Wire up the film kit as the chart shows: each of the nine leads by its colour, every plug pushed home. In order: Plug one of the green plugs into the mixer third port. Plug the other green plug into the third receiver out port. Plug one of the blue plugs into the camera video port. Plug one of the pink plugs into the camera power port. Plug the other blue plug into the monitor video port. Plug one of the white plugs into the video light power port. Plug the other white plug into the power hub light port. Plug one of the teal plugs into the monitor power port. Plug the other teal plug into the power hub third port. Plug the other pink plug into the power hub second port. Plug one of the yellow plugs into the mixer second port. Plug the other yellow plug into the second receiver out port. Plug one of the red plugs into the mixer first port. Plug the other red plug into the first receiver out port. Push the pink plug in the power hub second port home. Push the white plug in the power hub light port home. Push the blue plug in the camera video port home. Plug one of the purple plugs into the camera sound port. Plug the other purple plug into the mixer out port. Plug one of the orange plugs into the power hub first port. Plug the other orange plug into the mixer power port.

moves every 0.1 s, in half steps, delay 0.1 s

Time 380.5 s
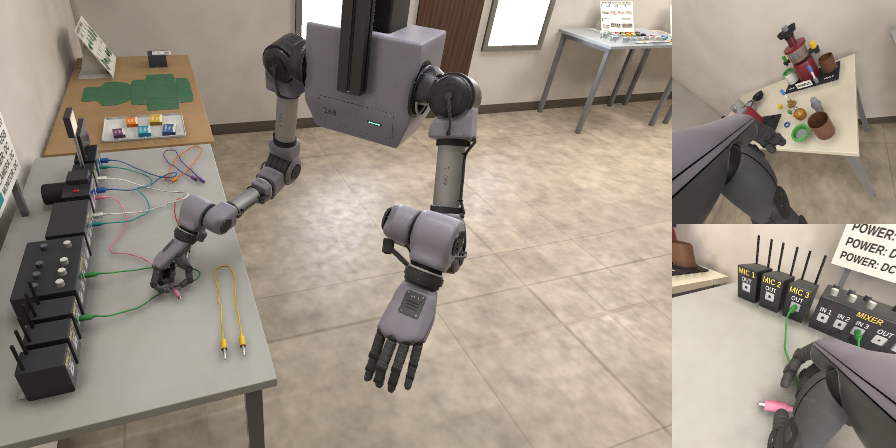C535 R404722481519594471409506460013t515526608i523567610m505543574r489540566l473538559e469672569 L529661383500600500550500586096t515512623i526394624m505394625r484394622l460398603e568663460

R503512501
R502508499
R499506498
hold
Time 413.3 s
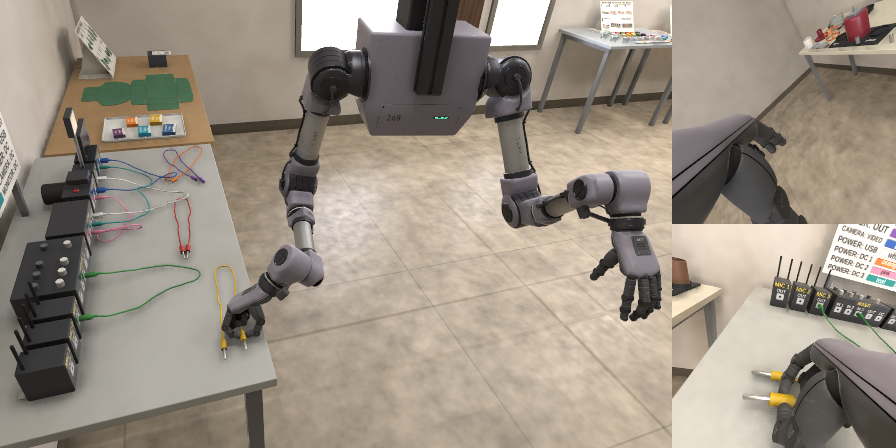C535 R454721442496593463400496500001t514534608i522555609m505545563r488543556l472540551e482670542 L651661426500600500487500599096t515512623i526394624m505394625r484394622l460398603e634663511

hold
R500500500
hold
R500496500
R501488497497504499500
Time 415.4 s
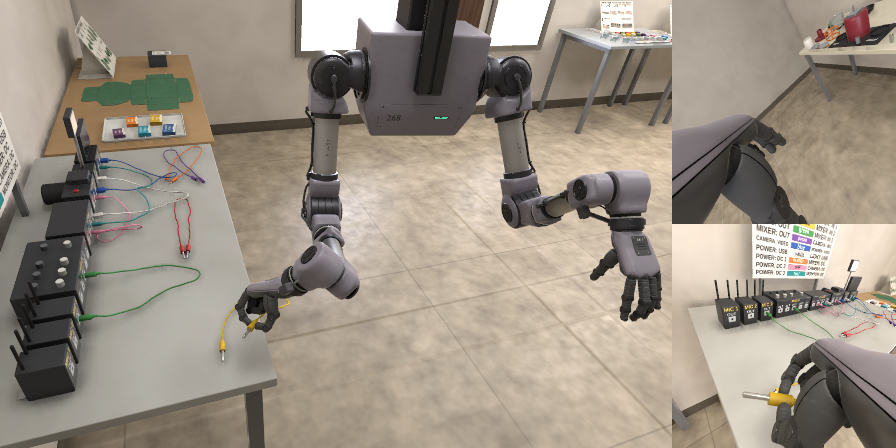C535 R463695427475590464420502560001t515534608i522556609m505545562r488543556l472541551e500671508 L651661426500600500487500599096t515512623i526394624m505394625r484394622l460398603e634664511

hold
hold
B502497493
B504492482
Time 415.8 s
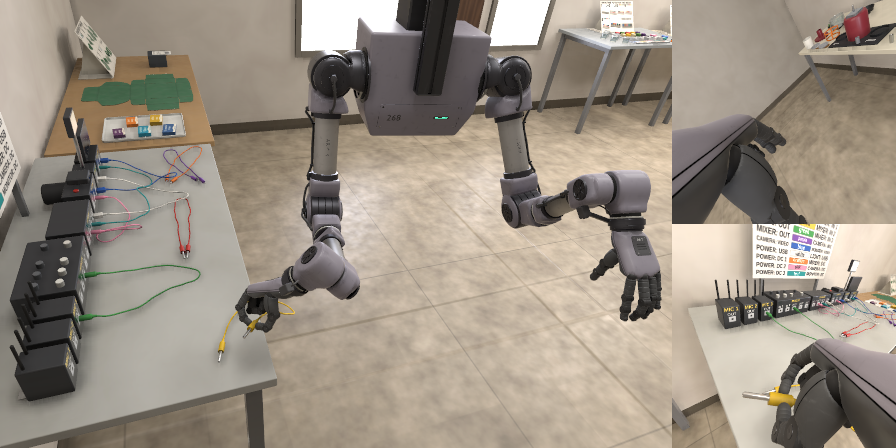C535 R463695427475590464420502560001t515534608i522556609m505545562r488543556l472541551e499671508 L651661426500600500487500599096t515512623i526394624m505394625r484394622l460398603e634663510

B507487469
B509482457
B509476446
B509472438
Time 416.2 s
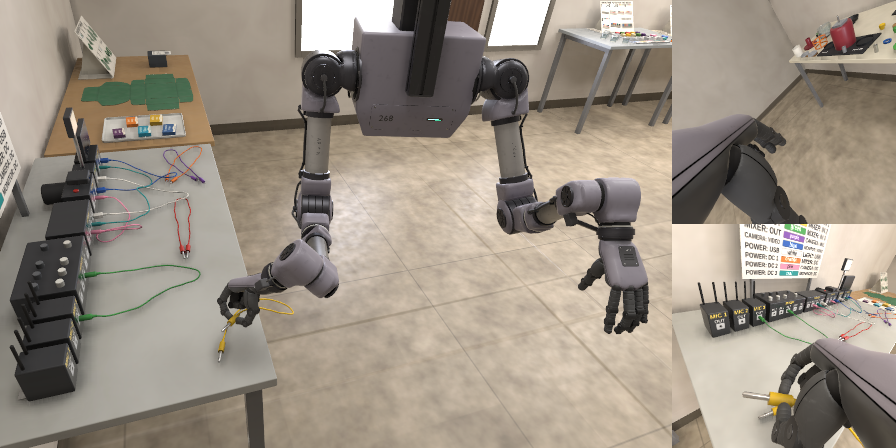C535 R446696433472590467426502568001t515534608i522556609m505545562r488543556l472541551e488671510 L632661413500600500497500600096t515512623i526394624m505394625r484394622l460398603e622663496

B510469431
B512468427
B515467424
B516467423
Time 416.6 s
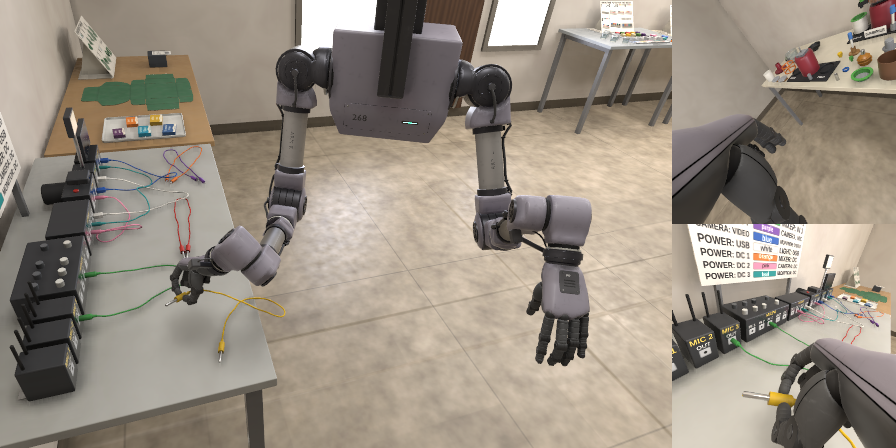C535 R412695452465590473442502581001t515534608i522556609m505545562r488543556l472541551e469671519 L590661393500600500518500598096t515512623i526394624m505394625r484394622l460398603e596663476

B515468426
B514470432
B513473438
B511478447
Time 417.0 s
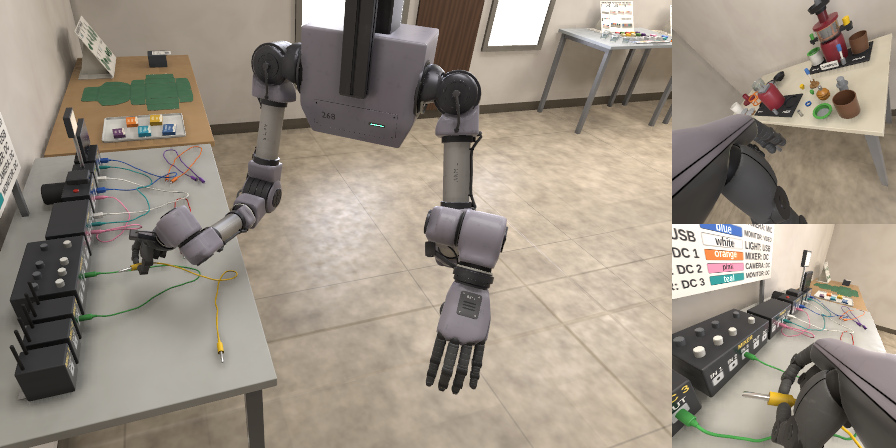C535 R384695475461590480459502591001t515534608i522556609m505545562r488543556l472541551e456671527 L547661382500600500537500593096t515512623i526394624m505394625r484394622l460398603e574663464

B509482456
B506487469
B504492481
hold
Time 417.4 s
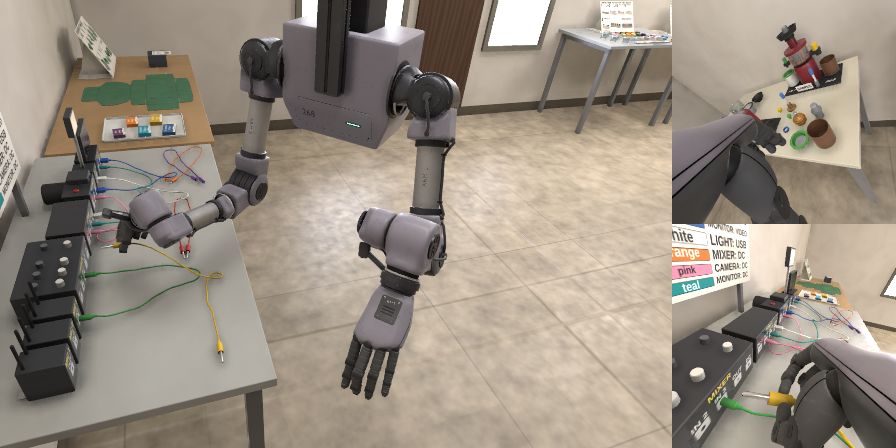C535 R367695494458590486472502596001t515534608i522556609m505545562r488543556l472541551e446671537 L516661380500600500550500587096t515512623i526394624m505394625r484394622l460398603e554663457

hold
hold
hold
hold
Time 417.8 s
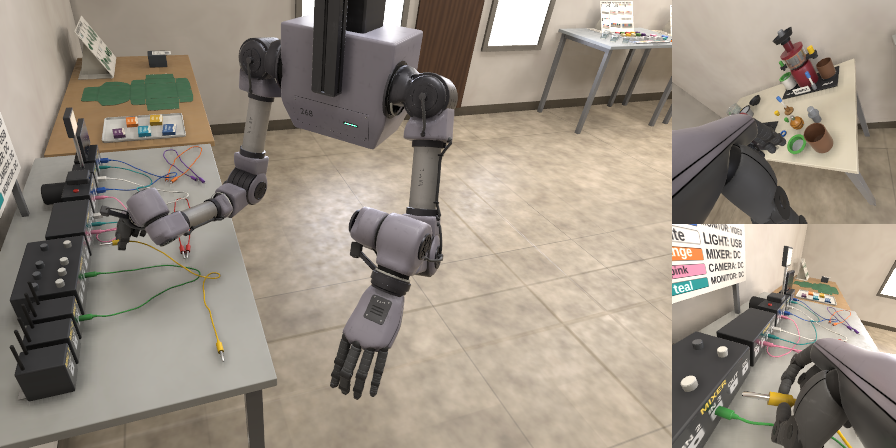C535 R368695495458590487473502596001t515534608i522556609m505545562r488543556l472541551e446671536 L515661380500600500550500586096t515512623i526394624m505394625r484394622l460398603e554663457

hold
R500508496499504498500
R497516488499508498500
R496524481498512497500
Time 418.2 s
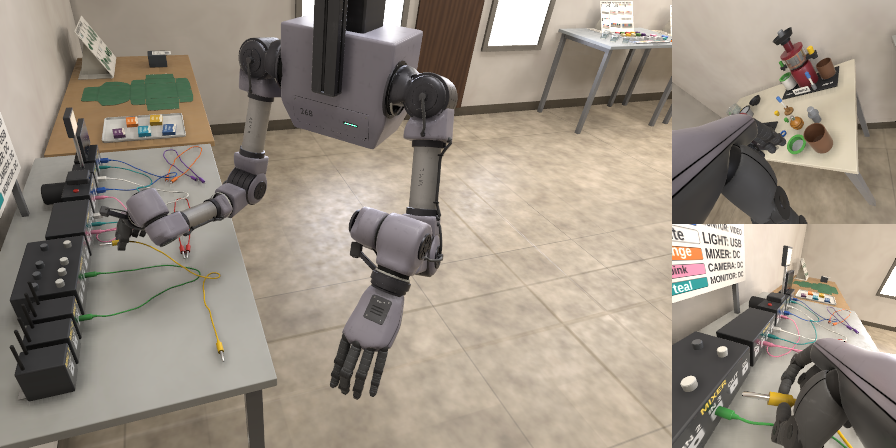C535 R367697494458590487475502597001t515534608i522556609m505545562r488543556l472541551e445670535 L515661380500600500550500586096t515512623i526394624m505394625r484394622l460398603e554663457

R496534477499516494500
R493546472500520493500
R488552468503520494500t504509495i500492495
R485552467506518494500t504511494i499490494
